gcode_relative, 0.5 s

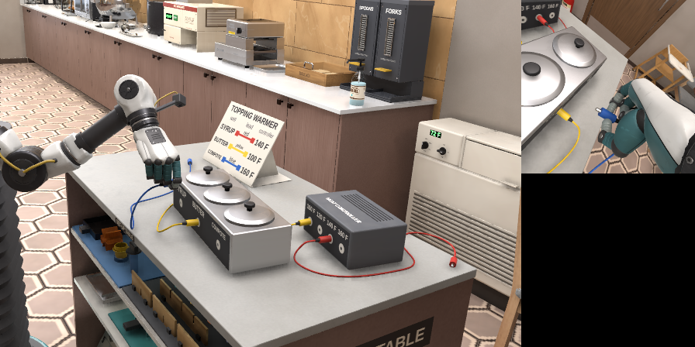R 554 -389 135, 6 3 -100, 38 -93 0, 3, tips 18 34 106, 19 58 107, 6 45 63, -10 43 56, -22 42 51. Base. Camera 455 -1609 600, 23 92 -33, 97 -23 5

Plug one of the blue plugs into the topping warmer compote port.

G91 G1 X27.7 Y-37.0 Z-10.7 A0.1 B-0.3 C-4.7 S0.5
